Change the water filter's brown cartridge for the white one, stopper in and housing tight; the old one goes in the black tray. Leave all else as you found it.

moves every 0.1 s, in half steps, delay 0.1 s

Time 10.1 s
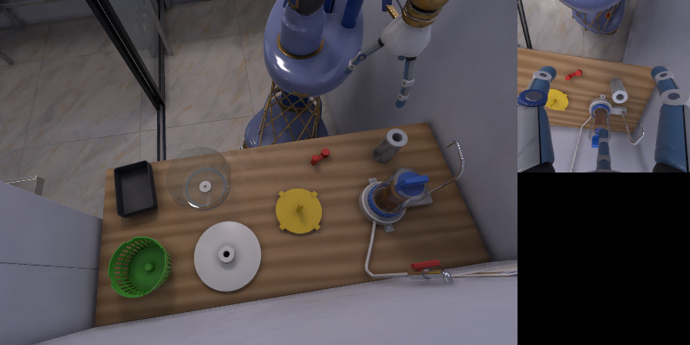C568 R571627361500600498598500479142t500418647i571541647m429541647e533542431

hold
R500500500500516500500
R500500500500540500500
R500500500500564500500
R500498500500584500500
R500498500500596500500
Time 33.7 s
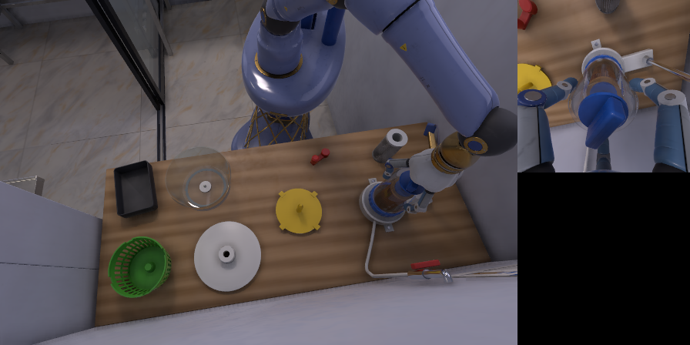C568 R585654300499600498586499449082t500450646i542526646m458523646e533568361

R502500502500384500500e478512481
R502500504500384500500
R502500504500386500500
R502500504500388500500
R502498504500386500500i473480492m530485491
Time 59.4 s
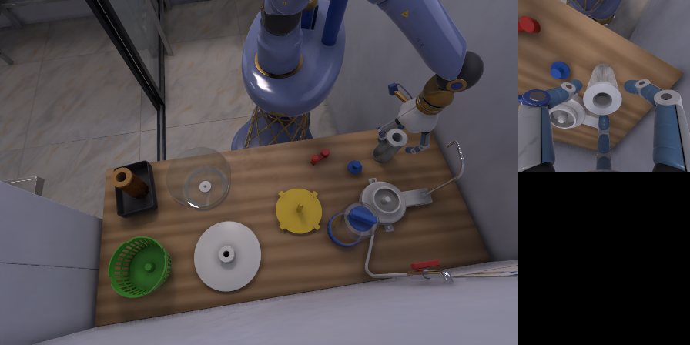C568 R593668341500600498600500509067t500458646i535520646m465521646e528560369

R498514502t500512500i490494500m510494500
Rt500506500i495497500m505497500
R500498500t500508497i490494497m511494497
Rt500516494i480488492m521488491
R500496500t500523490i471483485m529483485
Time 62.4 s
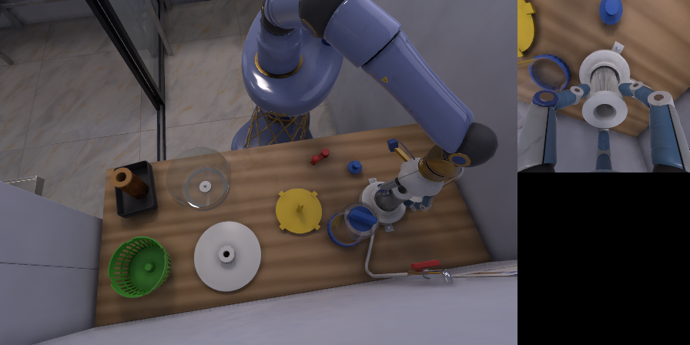C568 R584664301501600498600500510049t500469646i528517646m471516646e525575352

R498502498t500510497i485492495m515492495
R498500498t500499500i499500500m501500500
Ri501500500m499500500
Rt500498500i501501500m499500500
Rt500498500i501501500m499500500
Rt500497500i501501500m498501500
Rt500491500i507504500m492504500
Rt500486501i513507500m488507500
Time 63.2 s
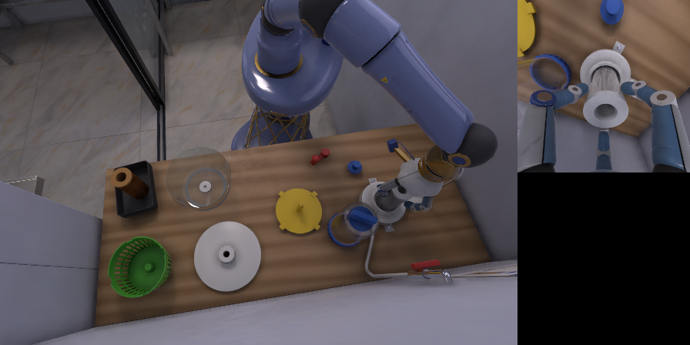C568 R584664301500600498600500509056t500466646i532519646m469518646e525575352

hold
Rt500492500i507503500
Rt500497500i501501500
R500486502
R502462502
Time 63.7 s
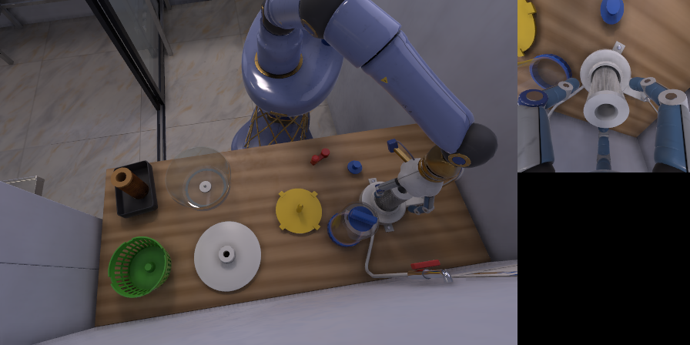C568 R584665301500600498600500509083t500451646i543525646m457524646e525575352

R502440504
R503432510500502500500
R502440532t500506500i495497500m505497500
R500458564t500511500i491494500m510494500
R488486585500502500500t500512500i490494500m511494500
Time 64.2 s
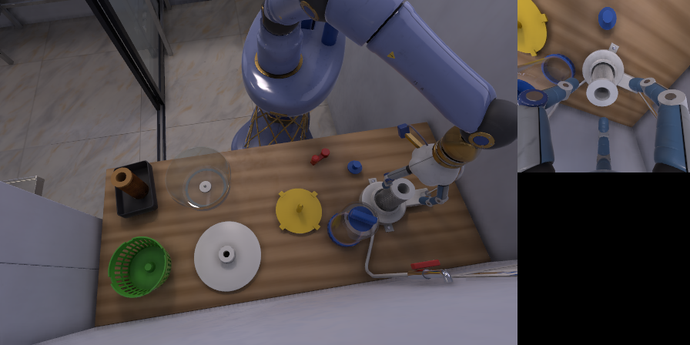C568 R584651304501600498600500509081t500452647i542525646m458524646e524569358

R471514591t500512500i490494500m510494500
R458542584502502500500t500501500i499499500m501500500
R447566568t500507498i491495498m509495498
R446584546t500503500i498499500m502499500
R454594527t500505500i496498500m504498500
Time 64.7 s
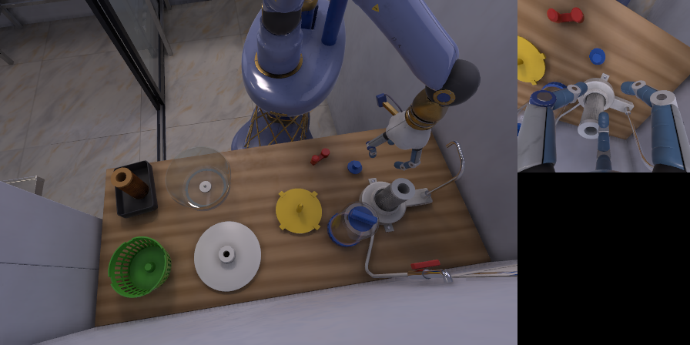C568 R576657326501600497600500507056t500464646i532518646m469518646e517557371

R468588514502502500500t500503500i496498500m504498500
R485568508t500512496i484491494m516491494
R493544505t500501500i499499500m501499500
R498518502t500497501
Rm492504503
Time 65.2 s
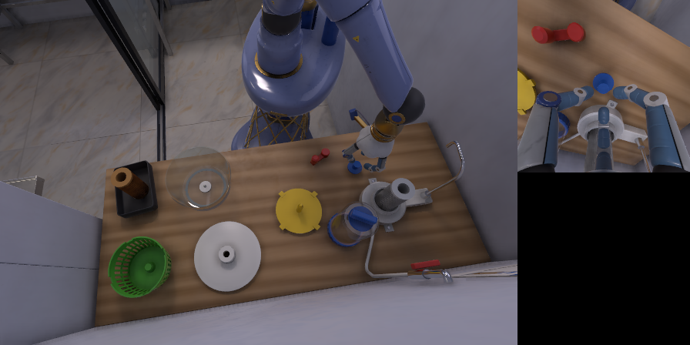C568 R569677330500600498600500506030t500476644i520512643m481511643e516560366

hold
hold
R498522500t500501500i500500501m500500501
R496542500t500505499i494497499m506497499
R498544498t500502500i499499500m501500500
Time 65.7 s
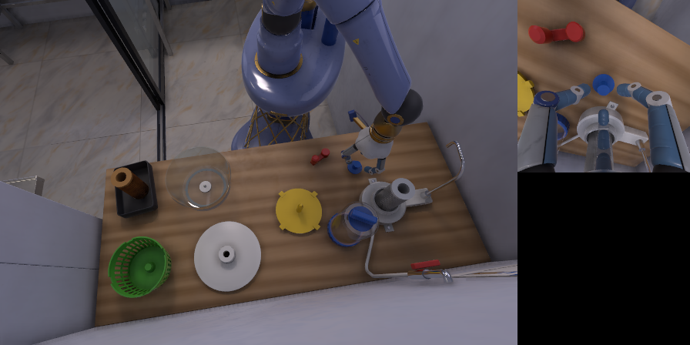C568 R569679330500600498600500506046t500469646i527515646m473515646e517561365

R498536500t500506500i495497500m505497500
R498520500t500510501i492495501m508495501
Rt500511500i490495500m510495500
Rt500512500i489494500m511494500
Rt500504499i495497498m505497498
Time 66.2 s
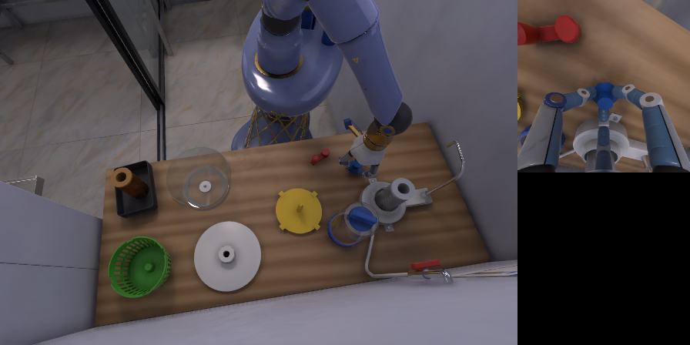C568 R568687330500600498600500506025t500480647i518510647m482510647e519565361

Rt500511495i485491492m515491492
Rt500518490i477486484m523486484
R500496500t500521488i474485482m526486482
R500482500i475486482
R502460500
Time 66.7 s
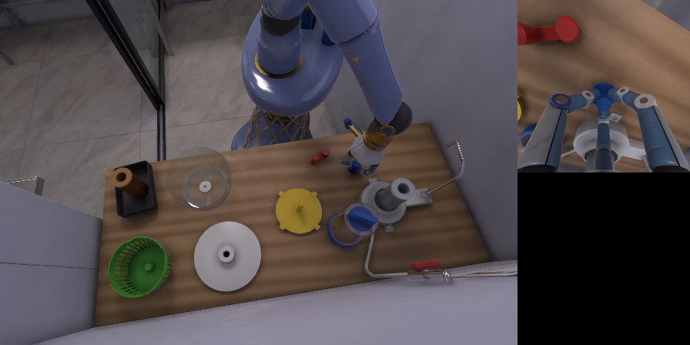C568 R568687330500600498600500506013t500485646i513507646m487507645e519564361

R505434495
R508412487
R513400475e483478524
R520400466
R526408453
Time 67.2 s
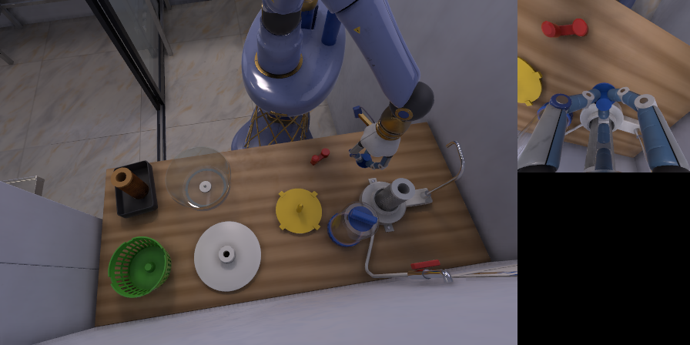C568 R570668327501600498600500506013t500486646i513508646m487507645e515558368

R531416443
R534428434
R539438428
R539460428
R536484434
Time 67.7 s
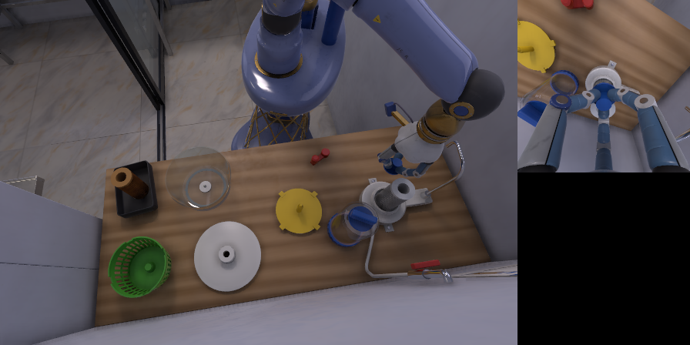C568 R579646311501600498600500506013t500486645i513508645m487507645e519562364

R524512455
R513528475
R505520491
R502508496
R500502500
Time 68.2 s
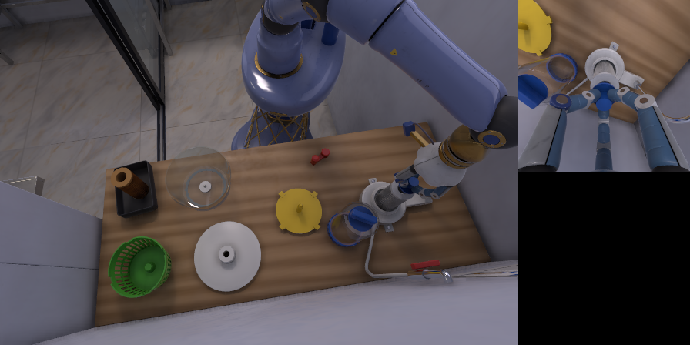C568 R584648301500600498600500506013t500486645i513508645m487507645e525570356

hold
R500502500
R500514500
R500528500i476485483m524486483
R500530500
